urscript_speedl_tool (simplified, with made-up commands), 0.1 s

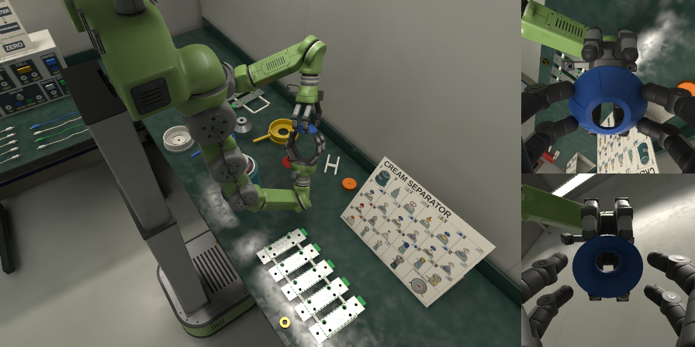R 138 810 841, 5 -89 46, 87 -18 -45, 74, tips 19 -45 146, 18 45 146, -18 45 146, -18 -45 147. L 139 789 851, -3 89 -46, 49 41 77, 57, tips 19 36 136, 18 -37 137, -18 -36 136, -18 36 137. Base. Camera 1919, -2 77 64, 100 2 0

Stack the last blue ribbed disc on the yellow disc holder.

right: speedl(in_tool([0.062, 0.151, -0.006, -0.39, 0.13, -0.41]), a=5)
right: rq_move(104)
right: set_thumb([0.000, 0.000, 0.000])
right: set_index([0.000, 0.000, 0.000])
right: set_middle([0.000, 0.000, 0.000])
right: set_ring([0.000, 0.000, 0.000])
left: speedl(in_tool([0.000, 0.000, 0.000, 0.00, 0.00, 0.00]), a=5)
left: rq_move(170)
left: set_thumb([0.000, 0.000, 0.000])
left: set_index([0.000, 0.000, 0.000])
left: set_middle([0.000, 0.000, 0.000])
left: set_ring([0.000, 0.000, 0.000])
set_base([0.000, 0.000, 0.00])
